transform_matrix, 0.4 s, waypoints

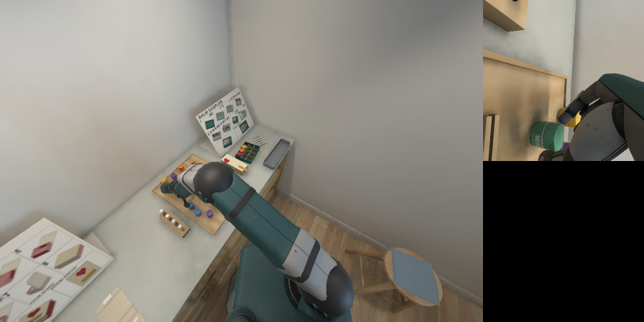R 399 618 43, 62 14 -77, -22 98 1, 24, tips 15 20 124, 15 75 125, 7 43 73. Base. Head 9 51. Camera 15 185 815, 62 10 -78, 16 -99 0
matrix: -0.756 -0.217 0.617 0.399 -0.163 0.976 0.144 0.618 -0.634 0.008 -0.774 0.043; gripper: 0.024; thumb: 0.015 0.020 0.124; index: 0.015 0.075 0.125; middle: 0.007 0.043 0.073
base: 0.000 0.000 0.000
head: 0.159 0.890

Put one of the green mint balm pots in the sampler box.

matrix: -0.937 0.110 0.330 0.399 0.119 0.993 0.009 0.619 -0.327 0.048 -0.944 0.061; thumb: 0.015 0.019 0.124; index: 0.016 0.075 0.126
